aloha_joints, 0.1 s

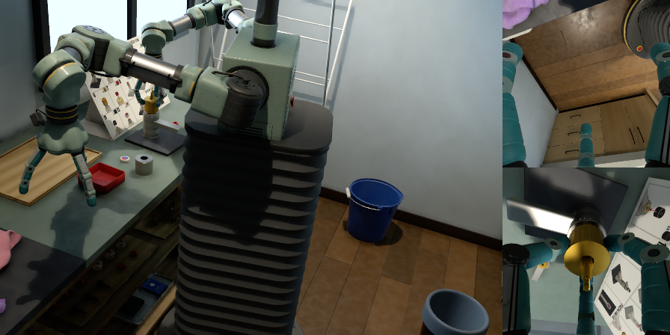R joints 100 65 -116 110 -117 86 -129, 434 -374 953, 0 0 -100, 85 -52 0, 43, tips 0 -29 146, 26 16 146, -26 15 146. L joints 101 -4 80 110 -64 -119 22, 348 492 1137, 0 0 -100, 0 -100 0, 142, tips 0 82 147, 71 -41 147, -71 -41 147. Torso joints 435. Base. Camera -111 1419 1786, 8 -86 -50, -98 -15 11
[1.770, -0.066, 1.395, 1.914, -1.121, -2.069, 0.391, 1.00, 0.000, 0.082, 0.147, 0.071, -0.041, 0.147, -0.071, -0.041, 0.147, 1.741, 1.136, -2.027, 1.919, -2.045, 1.495, -2.254, 0.30, 0.000, -0.029, 0.146, 0.026, 0.016, 0.146, -0.026, 0.015, 0.146, 0.435, 0.000, 0.000, 0.000]

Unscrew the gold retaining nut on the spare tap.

[1.778, -0.065, 1.390, 1.908, -1.127, -2.074, 0.397, 1.00, 0.000, 0.082, 0.147, 0.071, -0.041, 0.147, -0.071, -0.041, 0.147, 1.805, 1.125, -2.097, 1.919, -2.009, 1.469, -2.728, 0.20, 0.000, -0.011, 0.138, 0.004, 0.001, 0.134, -0.003, 0.003, 0.134, 0.431, 0.000, 0.000, 0.000]
